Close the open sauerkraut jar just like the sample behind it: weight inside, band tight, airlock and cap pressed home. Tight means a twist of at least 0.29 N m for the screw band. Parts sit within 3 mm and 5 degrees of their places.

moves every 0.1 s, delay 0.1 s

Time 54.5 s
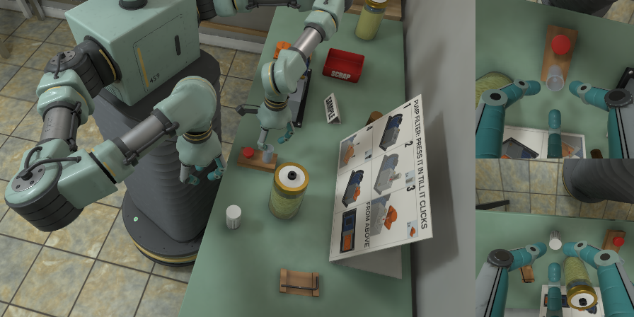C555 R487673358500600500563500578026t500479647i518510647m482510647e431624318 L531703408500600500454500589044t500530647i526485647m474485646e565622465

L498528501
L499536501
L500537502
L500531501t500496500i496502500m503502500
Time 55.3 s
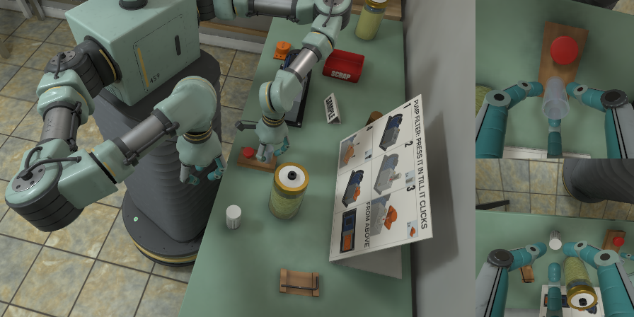C555 R487673358500600500563500578026t500479647i518510647m482510647e431624318 L531719407500600500454500589036t500526647i523487647m477487646e566633462

Lt500495500i495502500m504502500
L499498501t500495500i495502500m504503500e501504501
L499492501t500499499i498501499m501501499
L499483501t500490496i487507494m513508494
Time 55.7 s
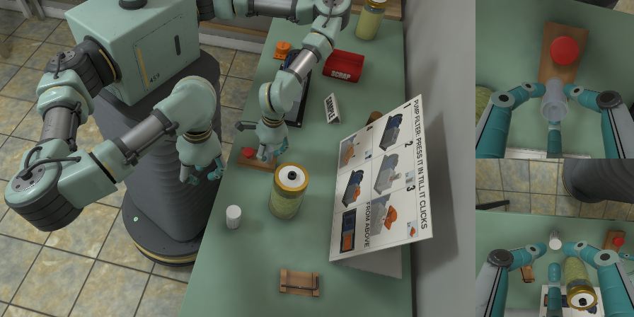C555 R487673358500600500563500578026t500479647i518510647m482510647e431624318 L531719408500600500454500589029t500521647i519489647m480488647e566633462

L499472501500498500500t500481490i477514485m524514485
L500461500500494500500t500475486i471517479m530517479
L500450498500489500500m529517480
L502441493500484500500t500477487m528517481
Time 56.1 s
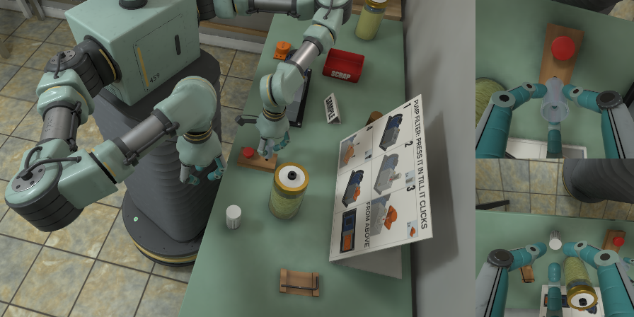C555 R487673358500600500563500578026t500479647i518510647m482510647e431624317 L531711407500600500451500587025t500520646i518490646m482489646e566630463

L504436487500480500500i472516481
L506435480500478500500
L508438471500478500500
L510443463500478500500
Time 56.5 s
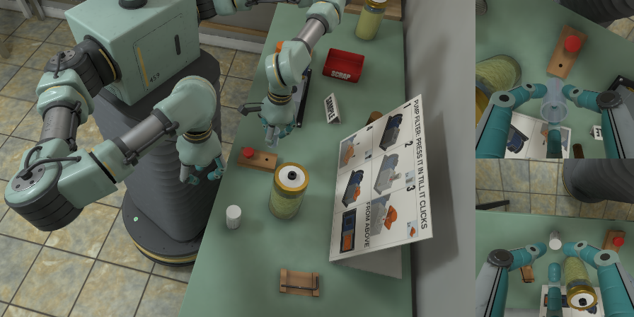C555 R487673358500600500563500578026t500479647i518510647m482510647e431624318 L532691403500600500434500575025t500519646i518490646m482489646e564618464

L512451454499478500500
L514458448499478500500
L515465444499478500500
L516471444500479500500
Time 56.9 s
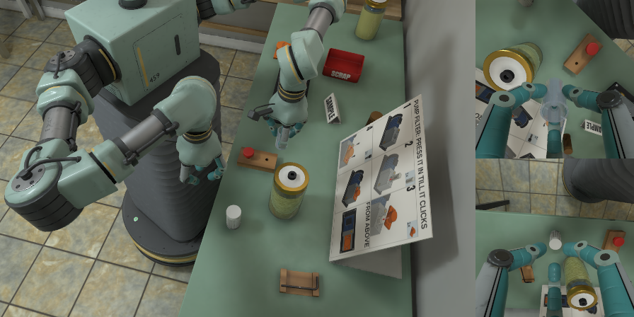C555 R487673358500600500563500578026t500479647i518510647m482510647e431624318 L536676388500600500418500557025t500519646i518490646m482489646e558610457

L514481451500483500500
L511491460500487500500
L507501475
L504506488
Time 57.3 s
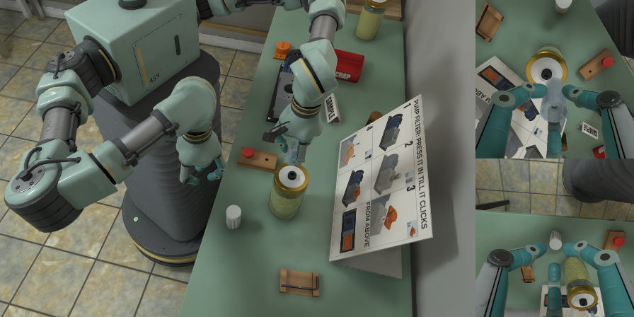C555 R487673358500600500563500578026t500479647i518510647m482510647e431624318 L541670372499600500409499540025t500519646i518490646m482489646e550608444

L502506497499499499500
L500503501
hold
L499499502
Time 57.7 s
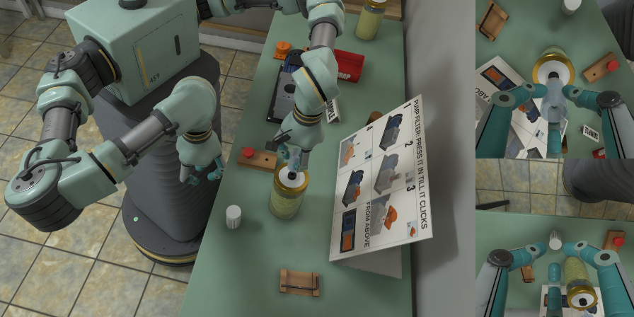C555 R487673358500600500563500578026t500479647i518510647m482510647e431624318 L541672370500600500408500539025t500519646i518490646m482489646e549609440

hold
hold
L501502501
L502505501
L503508501
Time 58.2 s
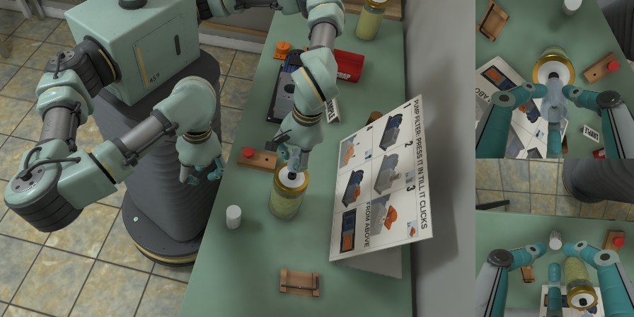C555 R487673358500600500563500578026t500479647i518510647m482510647e431624318 L541673370500600500408500539025t500519646i518490646m482489646e549609440

L502508502
L501506502t500478488i471515481m527518482
hold
hold
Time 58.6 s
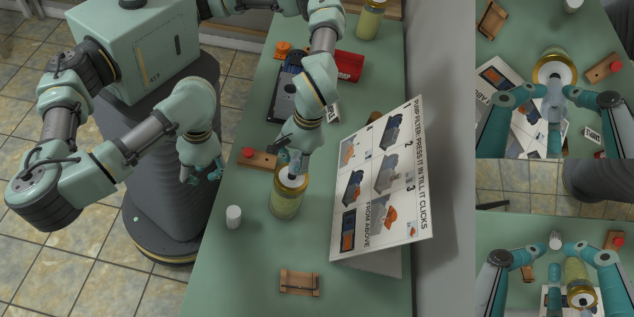C555 R487673358500600500563500578026t500479647i518510647m482510647e431624318 L542675370500600500408500539025t500519646i518490646m482489646e550611440

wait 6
L499499503
L499501503
L499502503
L499504503
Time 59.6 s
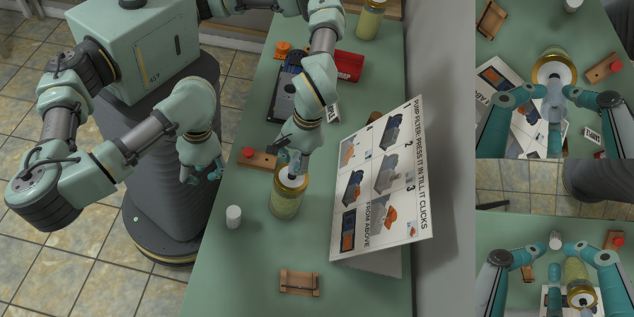C555 R487673358500600500563500578026t500479647i518510647m482510647e431624318 L542676370500600500408500539025t500519646i517490646m481489646e550611440

L499504502
L499504502
L500503502
hold
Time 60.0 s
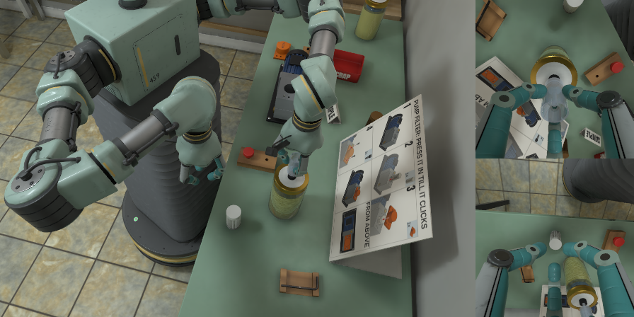C555 R487673358500600500563500578026t500479647i518510647m482510647e431624318 L542678370500600500408500539025t500519646i517490646m481489646e551612440

L500500502
hold
Li472517480
hold
L500500502
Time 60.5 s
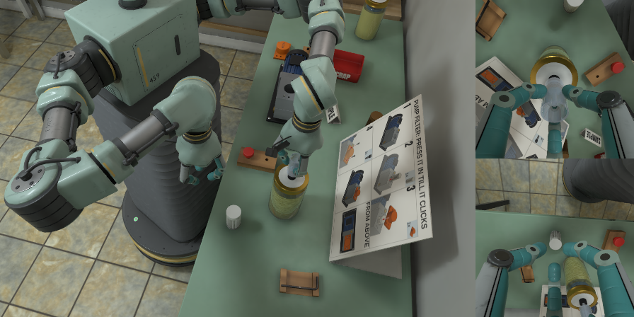C555 R487673358500600500563500578026t500479647i518510647m482510647e431624318 L542678370500600500408500539025t500519646i517490646m481489646e551613440

L500504502
L499507502
L499510502
L499511502
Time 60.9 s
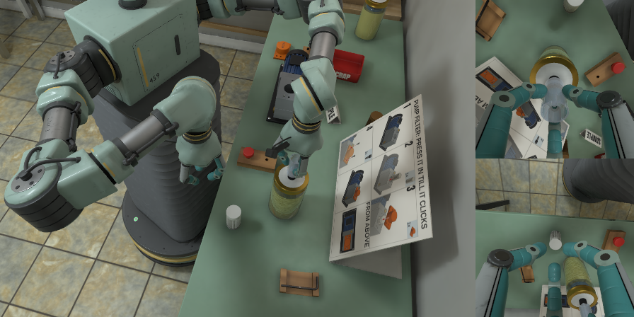C555 R487673358500600500563500578026t500479647i518510647m482510647e431624318 L542679370500600500408500539025t500519646i517490646m481489646e551613440

L500512501
L500510502
hold
hold
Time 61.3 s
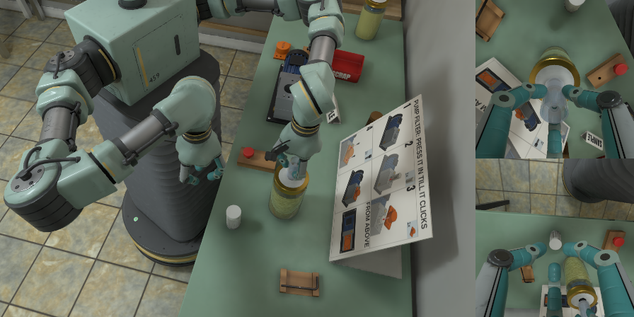C555 R486673358500600500563500578026t500479647i518510647m482510647e431624318 L542681370500600499408501539025t500519646i517490646m481489646e551615440

hold
L500506502t500483492i478513487m522513487
L500504502t500494498i492505497m508505497
Lt500501500i501500500m499500500
L500503503t500502500i501499500m498499500
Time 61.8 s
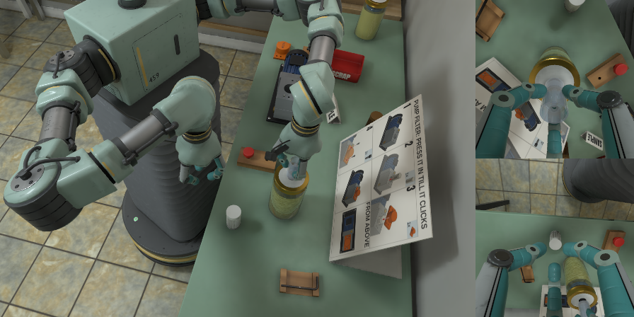C555 R486673358500600500563500578026t500479647i518510647m482510647e431624318 L542681370500600499408501539026t500520646i518490646m481488646e551615440

Lt500503500i502498500m497499500
L500499503t500504500i503498500m497498500
L499490502t500508500i507496500m494497500
L499481503t500506500i505497500m497498500
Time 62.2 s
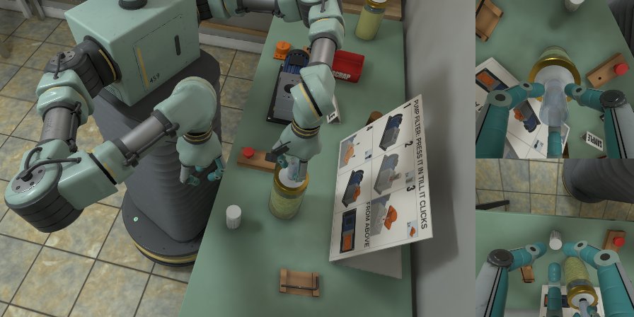C555 R487673358500600500563500578026t500479647i518510647m482510647e431624318 L542683370500600500408500539034t500524646i521488646m478487646e552615440

L498470503t500506501i505497501m496498501
L498464505
L492463514
L484468525
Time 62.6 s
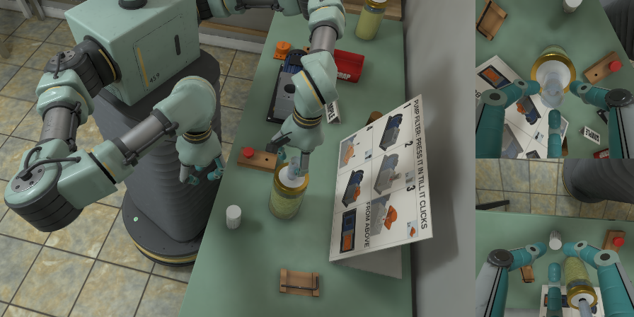C555 R486673358500600500563500578026t500479647i518510647m482510647e431624318 L542674371500600500408500539045t500531647i527485647m474485647e550611441

L475483539
L470499549
L468518552
L469530551
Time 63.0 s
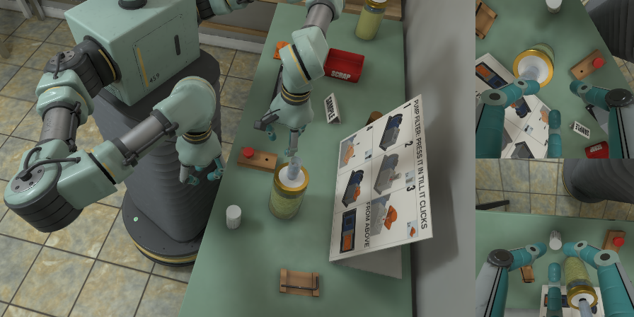C555 R486673358500600500563500578026t500479647i518510647m482510647e431624318 L536669380500600499408501539046t500531647i527484647m473484647e552605449

L470540548
L472546545
L473549542
L475552540
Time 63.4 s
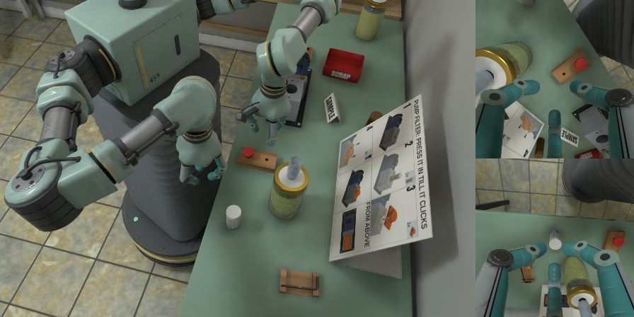C555 R487673358500600500563500578026t500479647i518510647m482510647e431624318 L525682397501600499408501539046t500531647i527484647m473484647e558610457

L477553536e514539504
L480554532
L485549524
L490542516
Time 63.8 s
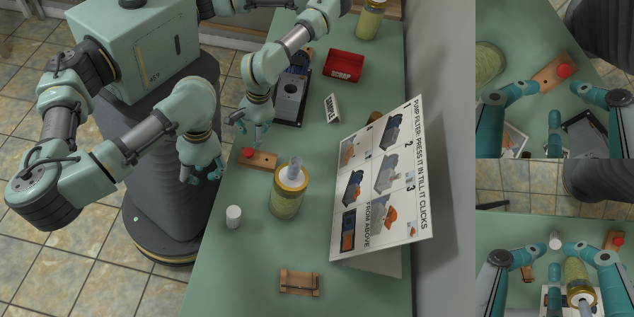C555 R487673358500600500563500578026t500479647i518510647m482510647e431624318 L518699408500600500408501539046t500531647i527484647m473484647e563621459

L494530509
L496520505
L498511503
hold
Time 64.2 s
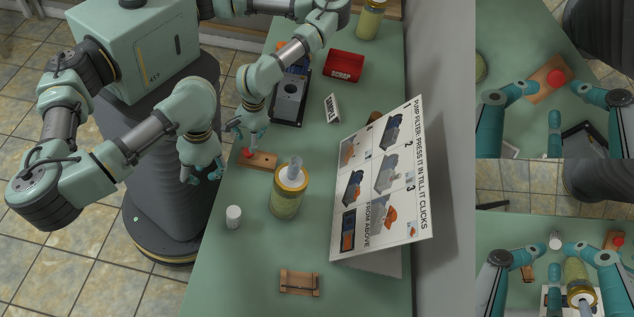C555 R487673358500600500563500578026t500479647i518510647m482510647e431624317 L517709411500600500408500539046t500531647i527484647m473484647e564630458

hold
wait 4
L499499500
hold
hold
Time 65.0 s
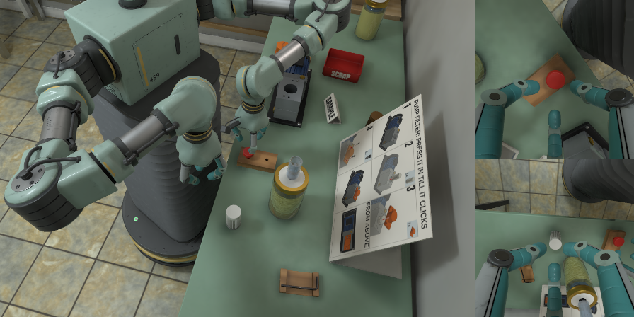C555 R487673358500600500563500578026t500479647i518510647m482510647e431624317 L517710411500600500408500539046t500531647i527484647m473484647e565631458

hold
hold
L499506502
L499513502
L499523502
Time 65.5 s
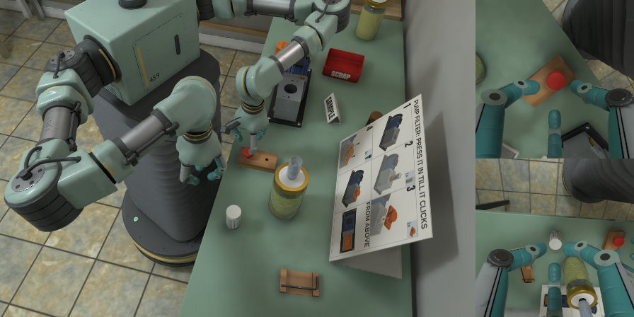C555 R487673358500600500563500578026t500479647i518510647m482510647e431624317 L516711411500600500408500539046t500531647i527484647m473484647e564631458

L499529502
L499528502
L498524503t500495500i496502500m504502500
L499516502i495503500m504503500
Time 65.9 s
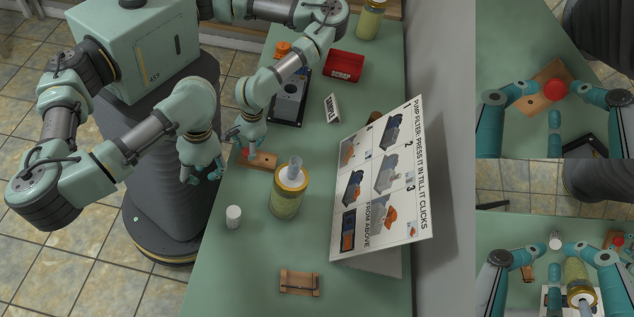C555 R487673358500600500563500578026t500479647i518510647m482510647e431624317 L516720411500600500408500539046t500531647i527484647m473484647e565637456

L499510501t500494500m504503500
L499505501t500494500i495503500m505503500
Lt500495500i495503500m505502500
Lt500495500i495503500m505502500
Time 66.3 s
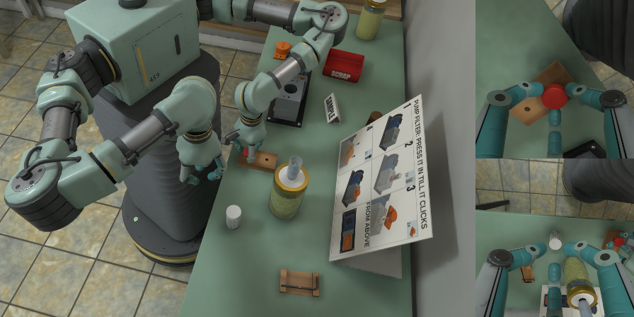C555 R487673358500600500563500578026t500479647i518510647m482510647e431624317 L516723411500600500408500539035t500525647i522487647m478487647e565640456

L500498501t500496499i494503498m505503498
L500491501t500487494i483510491m517510491
L501482501t500478488i473516482m527516482
L501470500t500475486i470518479m530517480
L502461497t500476487i471517480
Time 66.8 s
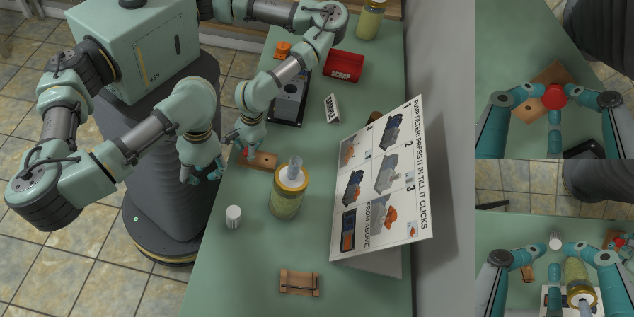C555 R487673358500600500563500578026t500479647i518510647m482510647e431624317 L516722411500600500408500539028t500521646i519489647m480489646e565639456

L506451490m529517481
L511443482t500477488
L516437476
L519434471
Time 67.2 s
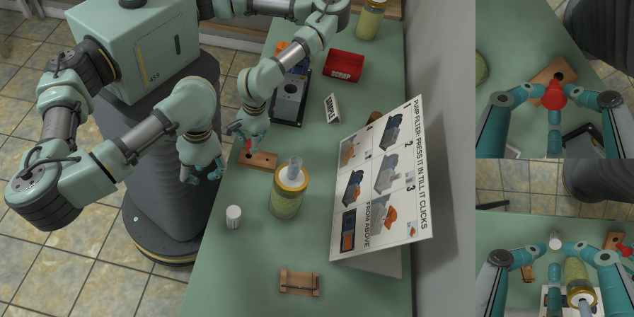C555 R487673358500600500563500578026t500479647i518510647m482510647e431624317 L518708408500600500408500539027t500520646i519489646m481488646e564629457

L520434469
L521435467
L521437466
L522437465
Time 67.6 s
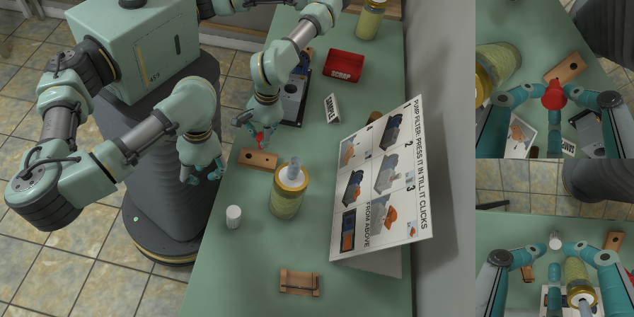C555 R487673358500600500563500578026t500479647i518510647m482510647e431624317 L524688399500600500408500539027t500520646i519489646m481489646e561615458

L524439464
L526441462500500500500
L527448459
L528456456
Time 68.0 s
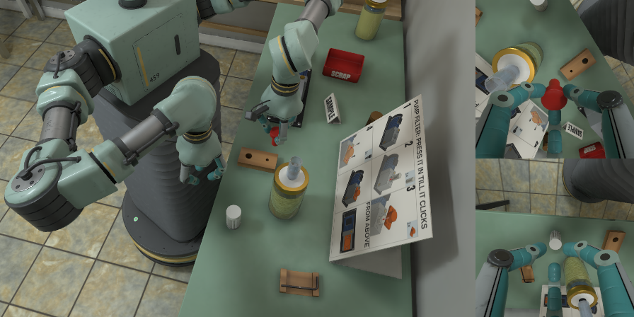C555 R487673358500600500563500578026t500479647i518510647m482510647e431624317 L532668387500600500408500539027t500520646i519489646m480489646e554604454

L525474460
L522490466
L514503479
L508508490
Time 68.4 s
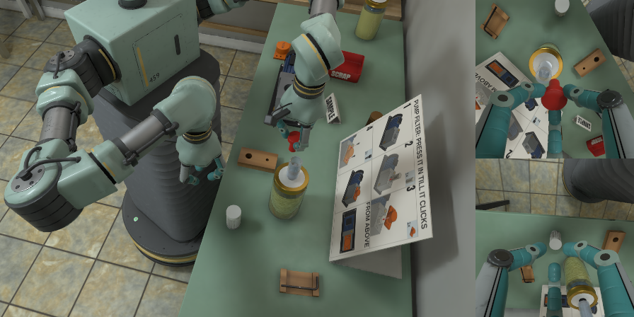C555 R487673358500600500563500578026t500479647i518510647m482510647e431624318 L540658373499600500408499539027t500520646i519489646m480489646e546600444

L503507498
hold
hold
hold
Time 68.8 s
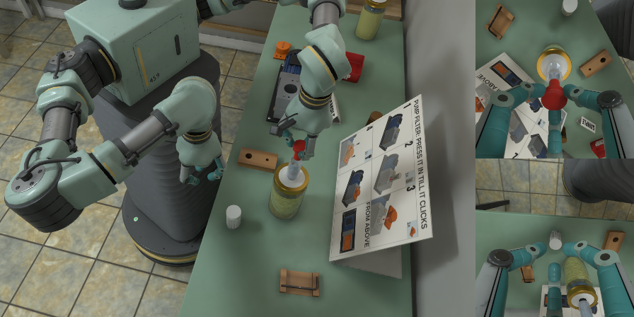C555 R487673358500600500563500578026t500479647i518510647m482510647e431624318 L542660370500600500408500539027t500520646i519489646m480489646e546602441

hold
L499502500
L498506500
L498511500
L498516501
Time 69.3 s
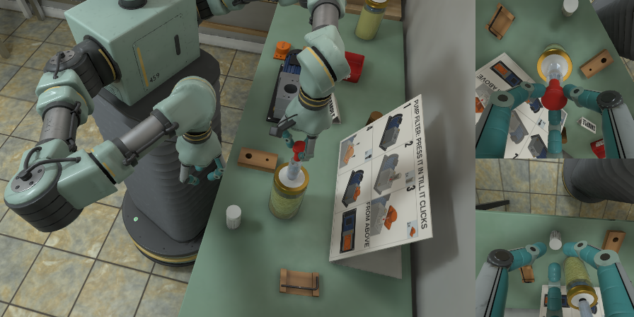C555 R487673358500600500563500578026t500479647i518510647m482510647e431624318 L542661370500600500408500539027t500520646i519489646m480489646e546603441

L499520502
L499522502
L500521502i471515481
L500518502
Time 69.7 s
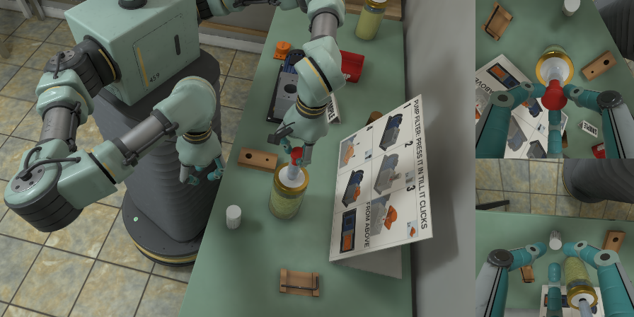C555 R487673358500600500563500578026t500479647i518510647m482510647e431624317 L542667369500600500408500539027t500520646i519489646m480489646e547606440

L500514502
L500512502
L499511502
L499510502
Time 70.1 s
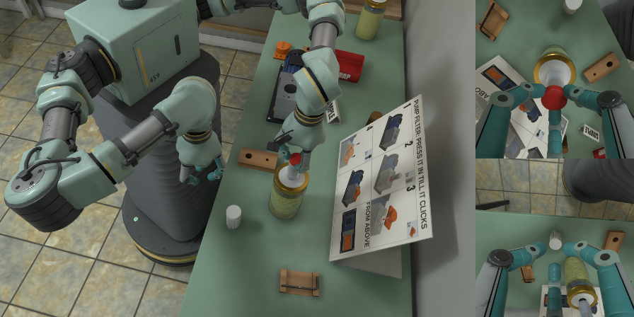C555 R487673358500600500563500578026t500479647i518510647m482510647e431624317 L542673370500600500408500539027t500520646i519489646m480489646e549609440

L500510502
L500509501
hold
Li472517481
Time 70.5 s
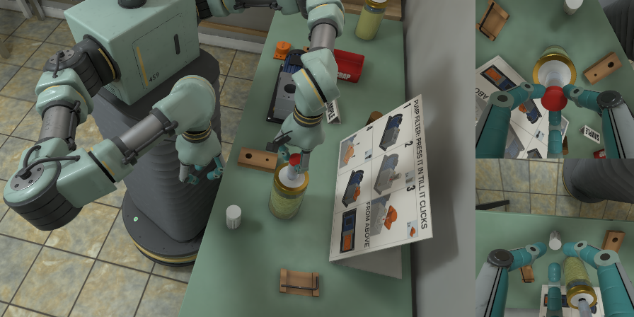C555 R486673359500600500563500578026t500479647i518510647m482510647e431624317 L542674370500600499408500539027t500520646i518489646m480489646e549610440

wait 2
L500505501t500488494i485509492m516509492
L500503501t500499500i499500500m501500500
Lt500501500i501499500m499499500
L499502501t500502500i502499500m498499500
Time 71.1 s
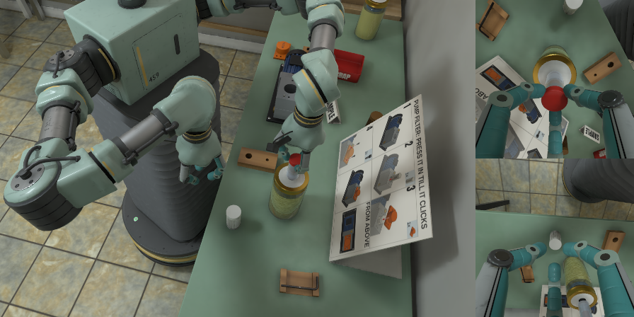C555 R486673358500600500563500578026t500479647i518510647m482510647e431624318 L542674370500600500408500539029t500521646i519489646m479489646e549610440

Lt500503500i503498500m498498500
L499498502t500508500i507496500m494496500
L499490502t500509500m494495500
L499481504t500506500i504498500m497497500
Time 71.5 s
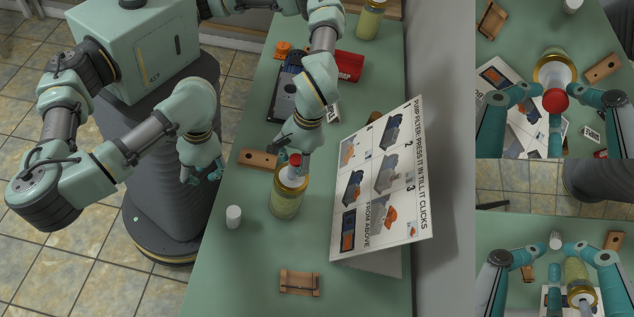C555 R487673358500600500563500578026t500479647i518510647m482510647e431624317 L542675369500600500408500539037t500526646i522487646m476487646e549610440

L502471511t500510500i509495501m492495500
L506465521t500516500i515492500m486492500
L512464537t500523500i521488500m480489500
L516466551t500526500i524487500m477487500
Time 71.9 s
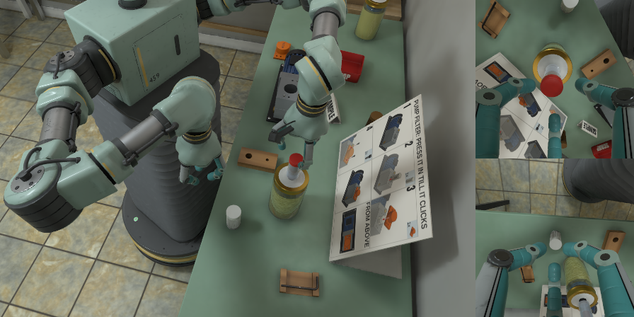C555 R486673358500600500563500578026t500479647i518510647m482510647e431624317 L543666373500600500408500539066t500542647i535480647m464479647e549606442

L520470560t500521500i521488500m480489500
L521474562t500514500
L519479555500500499500
L515484545
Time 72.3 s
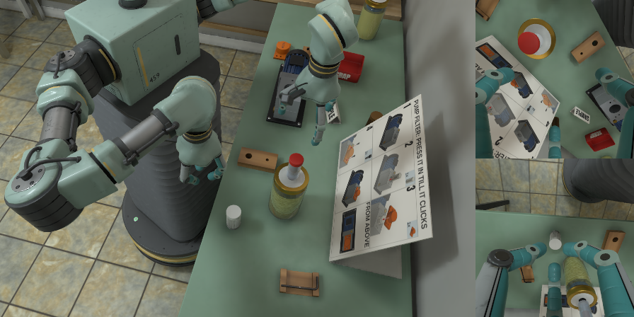C555 R487673358500600500563500578026t500479647i518510647m482510647e431624317 L549657390500600499408500539117t500567647i557467647m443467647e554599459

L510488532
L506492521501500500500
L502495512
hold
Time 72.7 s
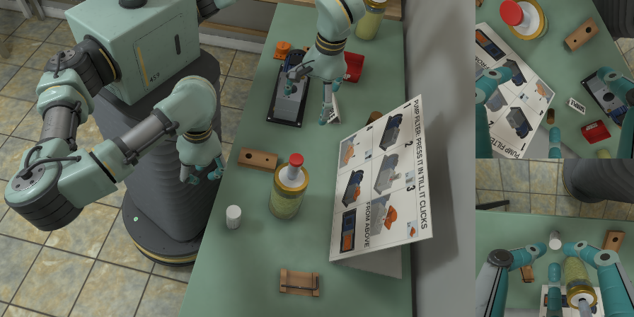C555 R487673358500600500563500578026t500479647i518510647m482510647e431624317 L553653401501600499408501539119t500568647i559466647m441466647e556597471

hold
hold
hold
hold
